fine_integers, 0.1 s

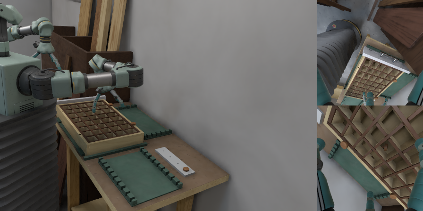R 443 -263 149, 10 -34 -94, 27 91 -30, 142, tips 0 -95 138, 83 48 139, -82 48 139. L 444 210 265, 0 0 -100, 89 45 0, 142, tips 0 109 127, 95 -55 129, -95 -55 129. Base. Camera -691 -1046 715, 85 38 -37, 44 -89 11
44272,-26271,14852,3793,29369,-4909,14210,0,-9521,13802,8265,4780,13873,-8218,4782,13851,44434,20967,26480,16488,26708,-62,14210,0,10919,12702,9487,-5488,12902,-9489,-5484,12902,0,0,0

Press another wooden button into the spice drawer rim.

44753,-27546,14684,5937,28368,-5451,14210,0,-9543,13794,8293,4798,13854,-8160,4770,13859,44449,20982,26470,16490,26704,-62,14210,0,10930,12690,9573,-5547,12802,-9575,-5543,12802,2,5,2
